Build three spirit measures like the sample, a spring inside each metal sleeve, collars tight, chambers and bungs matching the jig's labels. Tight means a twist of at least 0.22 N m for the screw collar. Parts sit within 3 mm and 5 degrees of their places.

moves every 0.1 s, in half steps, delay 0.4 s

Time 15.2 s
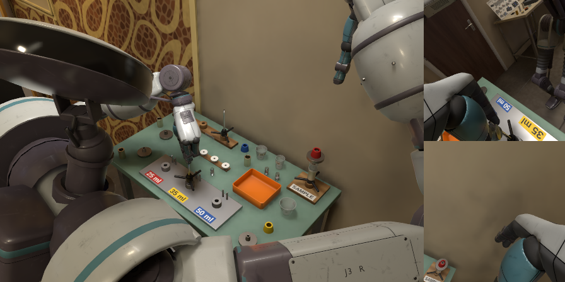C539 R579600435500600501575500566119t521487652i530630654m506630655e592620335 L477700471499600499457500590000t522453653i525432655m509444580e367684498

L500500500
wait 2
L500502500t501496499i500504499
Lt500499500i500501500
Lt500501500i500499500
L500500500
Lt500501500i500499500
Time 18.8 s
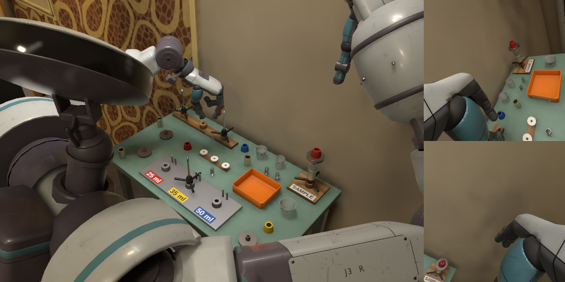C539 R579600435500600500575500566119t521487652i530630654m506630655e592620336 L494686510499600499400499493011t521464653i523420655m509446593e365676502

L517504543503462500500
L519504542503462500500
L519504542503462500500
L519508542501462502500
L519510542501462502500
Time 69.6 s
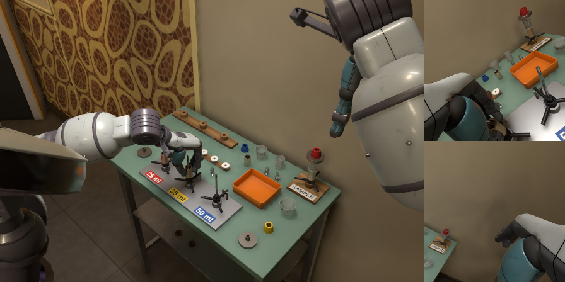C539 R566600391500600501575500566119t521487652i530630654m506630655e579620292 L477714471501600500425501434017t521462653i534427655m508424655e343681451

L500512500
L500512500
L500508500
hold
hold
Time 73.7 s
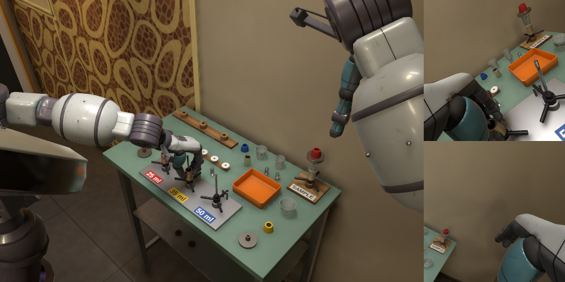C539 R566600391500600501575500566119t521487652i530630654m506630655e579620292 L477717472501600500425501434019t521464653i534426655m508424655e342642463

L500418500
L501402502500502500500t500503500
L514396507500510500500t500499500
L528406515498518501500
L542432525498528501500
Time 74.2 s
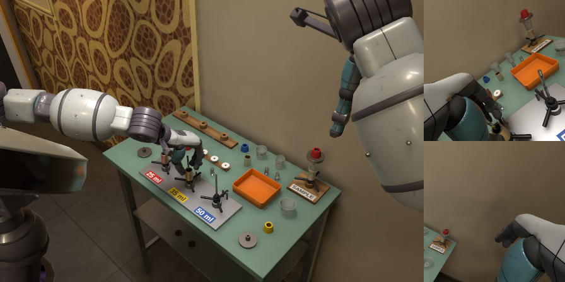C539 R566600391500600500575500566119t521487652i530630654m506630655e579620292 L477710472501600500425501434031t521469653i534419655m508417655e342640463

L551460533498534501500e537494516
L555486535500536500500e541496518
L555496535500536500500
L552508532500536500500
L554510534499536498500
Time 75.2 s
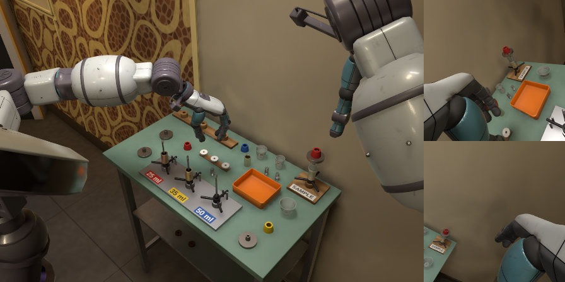C539 R566600391500600501575500566119t521487652i530630654m506630655e580620292 L497689483500600499403500475035t521470653i534415655m508415655e356637469

L554538531502536499500
L554540534500536500500e580522506
L554542534501536502500
L554546534501536502500
L554552531501534502500
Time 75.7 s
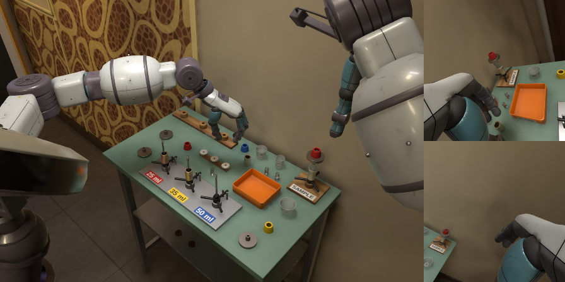C539 R566600391500600500575500566119t521487652i530630654m506630655e580620292 L511697491501600499400501507035t521470653i534415655m508415655e372643473

L547550529500530500500
L539544522503526500500
L526538515503518500500
L515528509503510500500
L507518505
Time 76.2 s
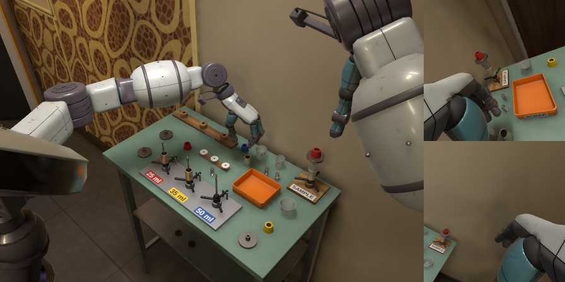C539 R566600391500600500575500566119t521487652i530630654m506630655e579620292 L524708500499600498407500537035t521469653i534415655m508415655e395650473

L501506502500502500500
hold
hold
hold
L498512494e492498499
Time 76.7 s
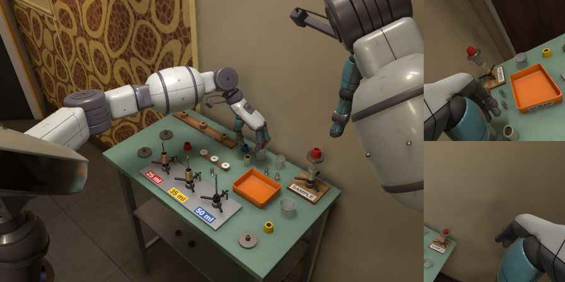C539 R566600391500600501575500566119t521487652i530630654m506630655e580620292 L529716503500600499412500548035t521469653i534415655m508415655e408654471

L493526488503498500500
L493540488
L495548491
L499544496
L500536500
L500524500
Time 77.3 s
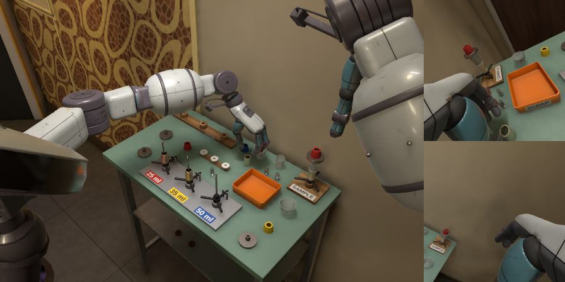C539 R566600391500600501575500566119t521487652i530630654m506630655e579620292 L528719501499600500412499547035t521469653i534415655m508415655e407654471

L500516500
L502506499
L500504500
hold
Lt500496500i500504500m501504500
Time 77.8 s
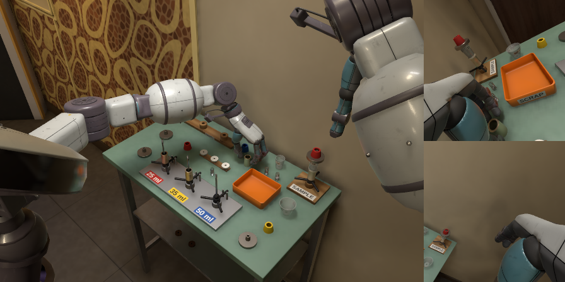C539 R566600391500600500575500566119t521487652i530630654m506630655e579620292 L528728500499600500412500547035t521469653i534415655m508415655e407659469

Lt500495500i500506500m501506500
Lt500495500i500506500
Lt500496500i500506500m500506500
Lt500496500i500506500m500506500
Lt500496500i500506499m500506499
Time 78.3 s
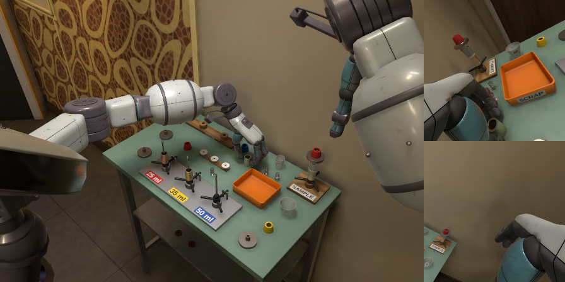C539 R566600391500600501575500566119t521487652i530630654m506630655e579620292 L528729500499600500412500547031t521468653i534417655m509416655e407660469

Lt500499500i500506499m500506499
Lt500498499i500502499m499502499
Lt501493498i499502499m499502499
hold
Lt501492499i499503500m500503499
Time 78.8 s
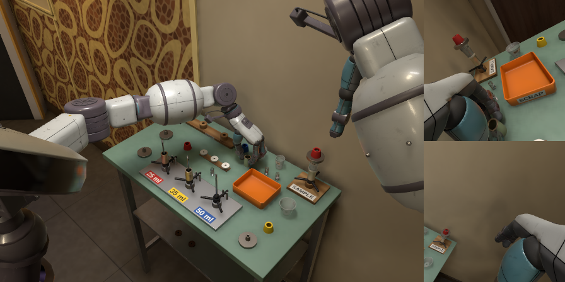C539 R566600391500600501575500566119t521487652i530630654m506630655e579620292 L528729500499600500412500547018t521463653i534425655m510425655e407660469

hold
Lt500494499
hold
hold
L498474494500498500500
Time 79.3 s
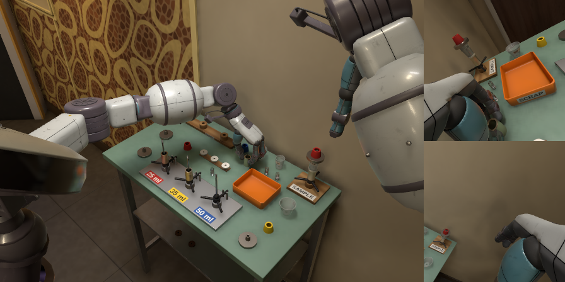C539 R566600391500600501575500566119t521487652i530630654m506630655e579620292 L528729500499600500412500547017t521462653i534425655m509425655e407660469

L493446485500496500500e473470512
L483420470500488500500e446458516
L470414452500480500500e425456516
L461416434500474500500e411458511
L457420426499472498500e407460507
L456428422497470500500e412460503
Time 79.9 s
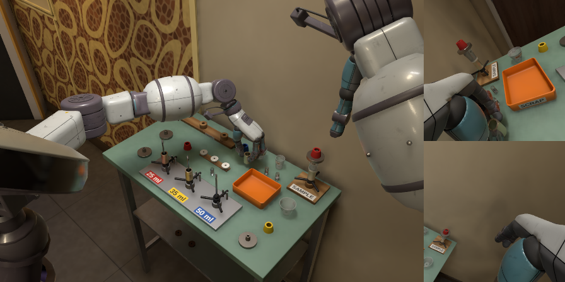C539 R566600391500600500575500566119t521487652i530630654m506630655e579620292 L527722499499600500411499546017t521462653i534426655m509425655e405657470

L454436419497468500500e418462501
L454440416497466500500e422464497
L451444413499466498500e430468493
L452446410499464498500
L452454410497464500500
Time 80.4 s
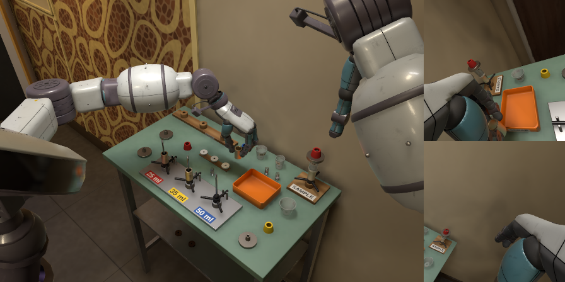C539 R566600391500600501575500566119t521487652i530630654m506630655e579620292 L517702481499600500403499523017t521462653i534426655m509425655e384647473

L457468419498468501500
L464480434498474501500
L475494454498482501500
L483506470498488501500
L493508485
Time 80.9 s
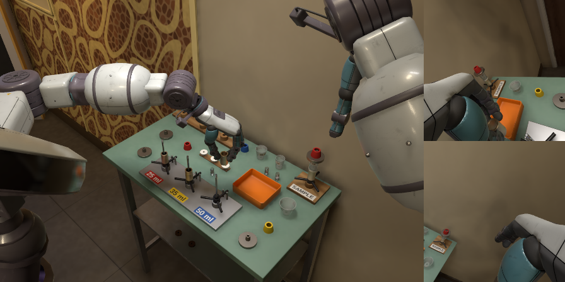C539 R566600391500600501575500566119t521487652i530630654m506630655e579620292 L505689459500600500400500492017t521462653i534426655m509425655e366639472

L498504494
hold
hold
L500506500497500500500
L500516500494500499500
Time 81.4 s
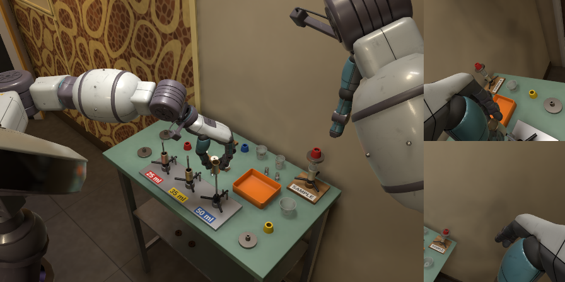C539 R566600391500600501575500566119t521487652i530630654m506630655e579620292 L499689450500600499402500480017t521462653i534426655m509425655e361638471

L501540502e494506499
L501560502
L500576500
L500580500
L500572500
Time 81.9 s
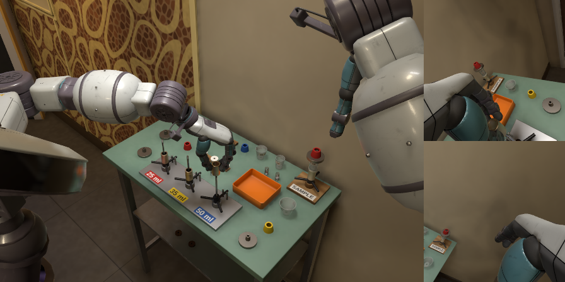C539 R566600391500600501575500566119t521487652i530630654m506630655e579620292 L499691450500600497402499480017t521462653i534426655m509425655e361639470

L500556500
L500536500
L500524500
hold
L499504498
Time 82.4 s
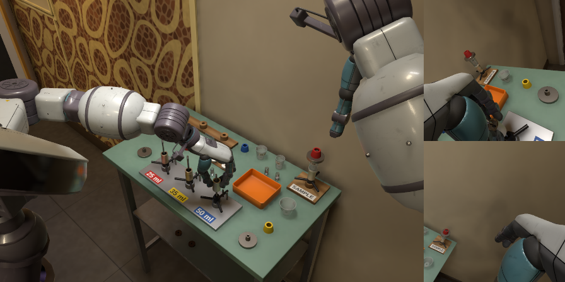C539 R566600391500600501575500566119t521487652i530630654m506630655e579620292 L500709450499600497402499480017t521462653i534426655m509425655e361644470

hold
hold
hold
L500500500
L500502500
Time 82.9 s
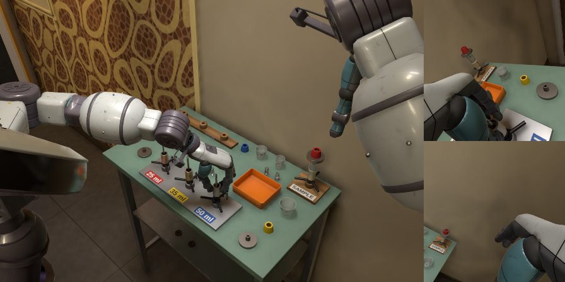C539 R566600391500600501575500566119t521487652i530630654m506630655e579620292 L500713450500600497402499480017t521462653i534426655m509425655e361647470

L500506500
L500510500
L500512500
L500512500
L500512500e498496501
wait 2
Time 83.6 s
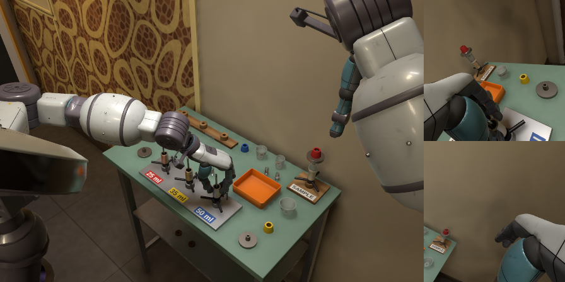C539 R566600391500600501575500566119t521487652i530630654m506630655e579620292 L499714450500600497402499480017t521462653i534426655m509425655e361647469

L500500500
hold
hold
L500502500t500496499i500503499m500501500
Lt500499500i500501500
Lt500501500i500499500m500499500
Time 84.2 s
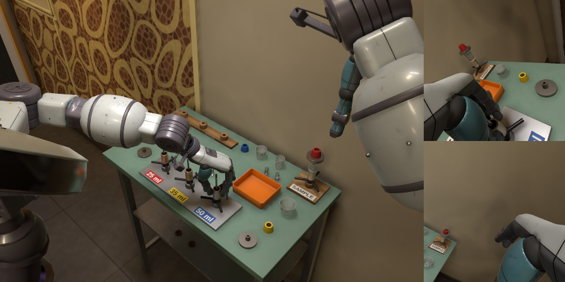C539 R566600391500600501575500566119t521487652i530630654m506630655e579620292 L499716450500600497402499480017t521462653i534426655m509425655e362647470

L500500500
L500498500t500501500i500498500m500499500
L500492500t500501500m500498500
L500472500t500504500i500496500m500496500
L500448500t500506500i500491500m500492500
L500420500t501506499i500491499m500492499
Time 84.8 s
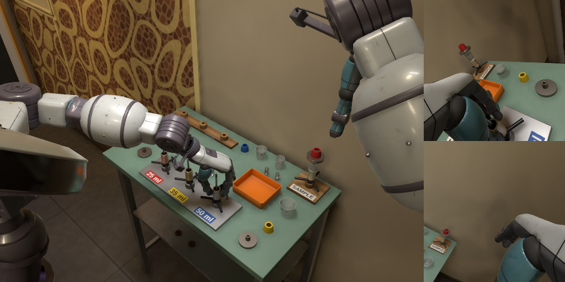C539 R566600391500600501575500566119t521487652i530630654m506630655e579620292 L499716450500600497402499480019t521464654i534425655m509424655e362647470

L503402500t501503499
L515400509500498500500e512466508
L531414519500496500500t500499500e530470511
L559450537500494500500
L580484550500494500500i500501500m500501500
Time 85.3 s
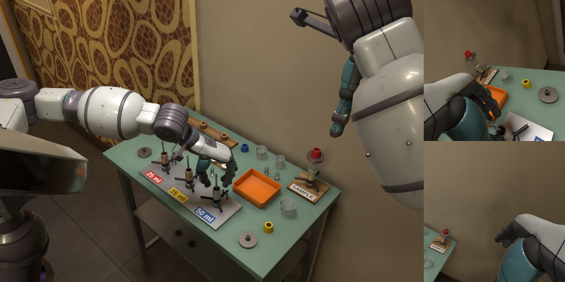C539 R566600391500600501575500566119t521487652i530630654m506630655e579620292 L499704450500600497402499480034t521470653i534416655m509416655e361644470

L592514559501492502500i499500500m500500501
L591524560501492502500t500496500i499502500m500502500e589514510
L590532558503490500500t500499500i500501500m500501500e586514507
L588536557502490499500t500497500i500504500m500504499e585516502
L586544554503492500500t500497500i501504500m500505500e584522498
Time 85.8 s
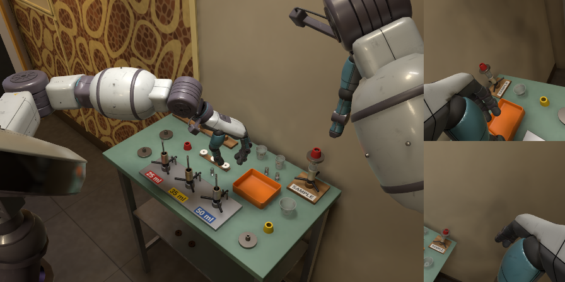C539 R566600391500600500575500566119t521487652i530630654m506630655e579620292 L512690458500600497403499476035t522469653i534415654m509415654e371640473

L584548555504492499500t500500501i500501500m500501500e581524495
L582558552504492499500t500497500i500501500m500501500e579526492
L576564548503492497500t499500500i500501500m500501500e575530490
L563560541503494497500t500499500i500501500m500501500e562528487
L547556531t500496499i500502500m500502500e548526489
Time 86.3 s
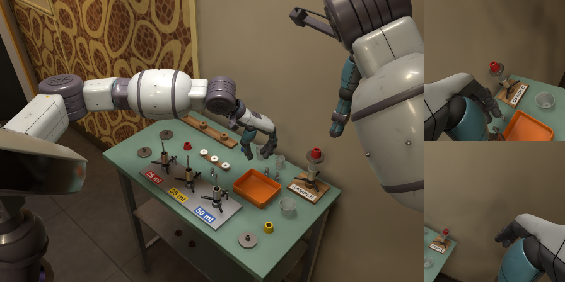C539 R566600391500600501575499566119t521487652i530630654m506630655e579619292 L534699472499600497405498469026t522465653i534419654m509419654e393644474

L527546520503496497500t500499500i500499500m500500501
L513540510t500496500i500501500m500502500
L504524505t500501500m501500500
Lt500501500m500500499
Lm500499500
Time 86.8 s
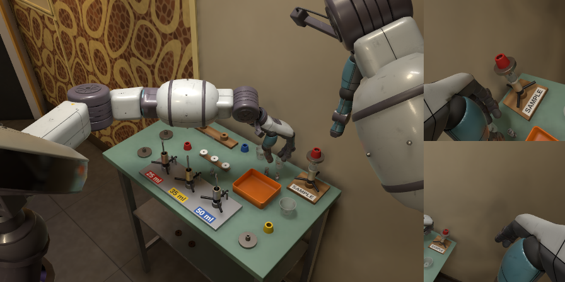C539 R566600391500600501575500566119t521487652i530630654m506630655e579619292 L551713482499600498406498465023t522463653i534420654m509420654e411650471

hold
hold
L502512493
L505526488500500503500
L506542485
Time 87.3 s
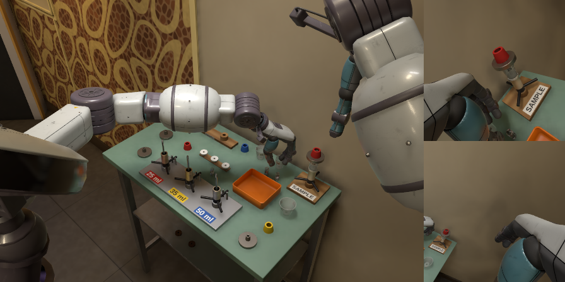C539 R566600391500600501575500566119t521487652i530630654m506630655e579620292 L552717483500600499407499464023t521464653i534420654m509420654e413652470

L505546491
L502546496
L500536500
L500524503
L500518500e502502499
hold
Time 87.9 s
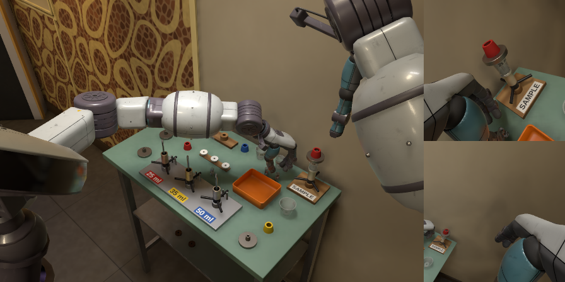C539 R566600391500600501575500566119t521487652i530630654m506630655e579620292 L553724481498600499407498464023t521464653i534420654m509420655e414656469

hold
hold
Lt500497500i500503500m500504500
Lt500496500i500504500m500505500
Lt500496500i500504500m500505500
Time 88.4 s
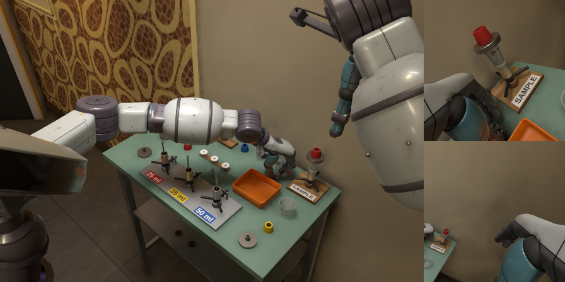C539 R566600391500600501575500566119t521487652i530630654m506630655e579620292 L553730481499600499407498463023t521464653i534420654m509420655e415658468

Lt500496500i500505500m500505500
Lt500497500i500505500m500505500
Lt500497500i500505500m500505500
Lt500496500i500505500m500505500
Lt500501500i500505500m500501500
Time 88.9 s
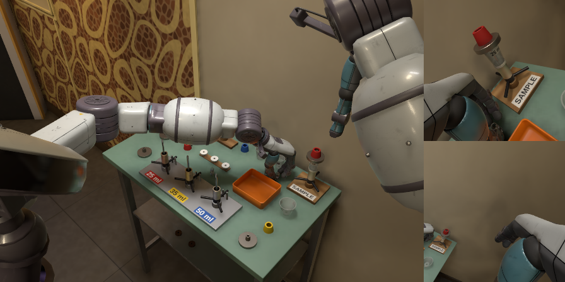C539 R566600391500600501575500566119t521487652i530630654m506630655e579620292 L553730481499600499407498464015t522460653i534424654m509425655e415658468

Li500505500
Lt499498500i500501500m500502499
Lt500494499i499501499m500504499
Lt500493499
hold
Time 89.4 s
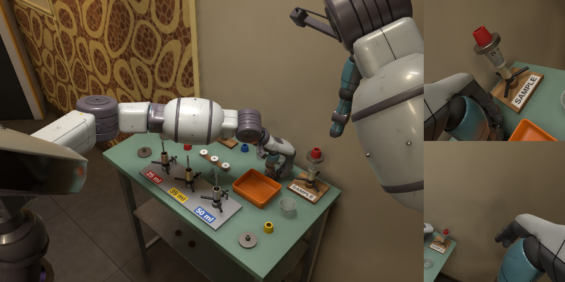C539 R566600391500600501575500566119t521487652i530630654m506630655e579620292 L553730481499600499407498464007t522458653i534432655m509430655e415658468

L499496498i500502500
L495478497
L489454493500498500500m499504498
L473430486500494500500
L456420474500492500500e453464515
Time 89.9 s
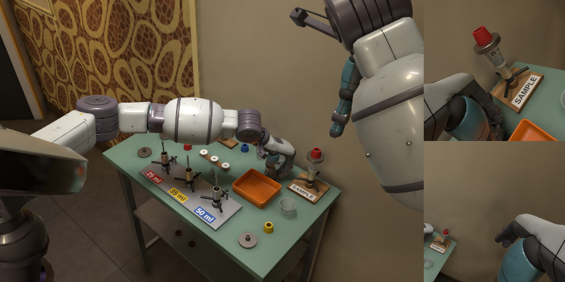C539 R566600391500600501575500566119t521487652i530630654m506630655e579620292 L553730481499600499407498464005t522456653i533432654m509431655e415658468

L442422467500490500500i499502499m500503499e440462516
L434430461500488500500t500494498e436466514
L430436459498486501500
L427440459498486501500t500493498i500503499
L425444456498486501500m500504498
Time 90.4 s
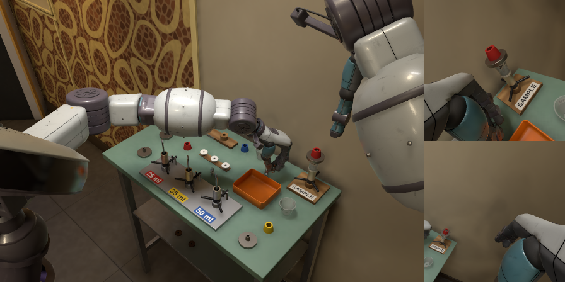C539 R566600391500600501575500566119t521487652i530630654m506630655e579620292 L546716477499600499408499460004t522456653i534433655m509431655e409653471

L422448453498486501500t499494498e439474504
L421450451498486501500e442472502
L419454453500486503500e440476500
L418460451500484503500e443478497
L419466453498484501500e445480496
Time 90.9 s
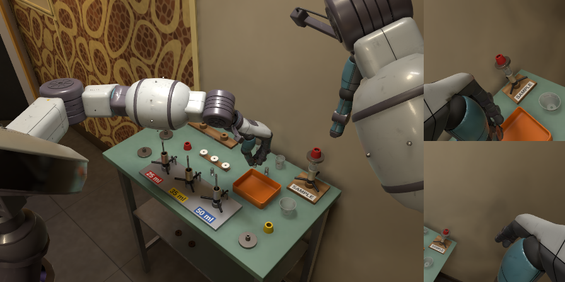C539 R566600391500600501575500566119t521487652i530630654m506630655e579620292 L528700466500600499414500449003t522455653i534433655m509431655e392647473

L427472459498486501500
L438484466497488503500
L456498474
L473508483500496503500
L488510492500496503500t499495499i499502499m500503499
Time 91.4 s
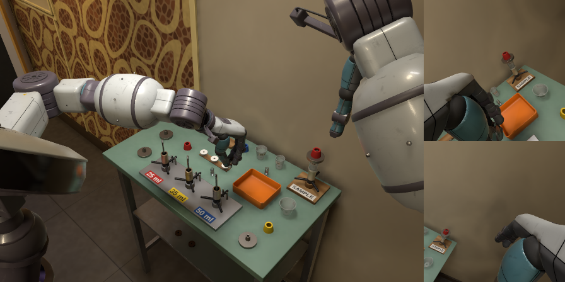C539 R566600391500600501575500566119t521487652i530630654m506630655e579620291 L508689455501600499421500438003t522456653i534433655m509431655e377641473

Lt499496499
L500502500498500501500
Li500501499
hold
L498504501
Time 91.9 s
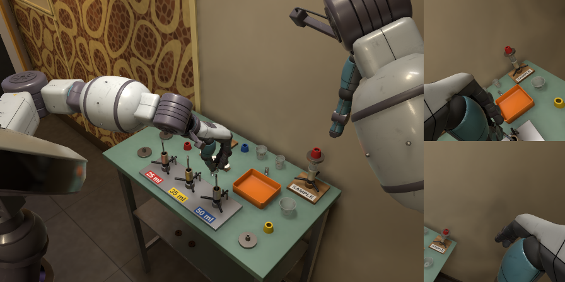C539 R566600391500600501575500566119t521487652i530630654m506630655e579620292 L500689450500600499425499434004t522456653i534433654m509431655e370640472

L497510503
L497530505
L498554504
L500566503e497520497
L500562500e497518497
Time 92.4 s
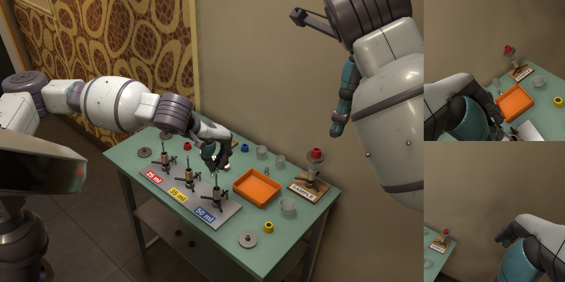C539 R566600391500600501575500566119t521487652i530630654m506630655e579620292 L499690450500600498425499434004t522456653i534433654m510431655e370640472

L500546500e500514497
L502534499
L500520500
hold
hold
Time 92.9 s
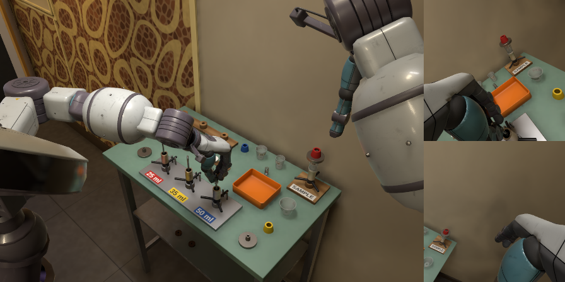C539 R566600391500600501575500566119t521487652i530630654m506630655e579620292 L499703451499600498425498434004t522456653i534433654m510431655e369644472

hold
L500502500
hold
L500506500
L500510500
L500512500
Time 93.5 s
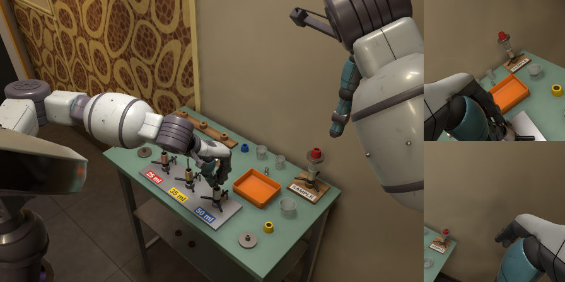C539 R566600391500600501575500566119t521487652i530630654m506630655e579620292 L499706451500600498425499434004t522456653i534433654m510431655e369646471

L500512500
L500512500
L500512500
L500508500
hold
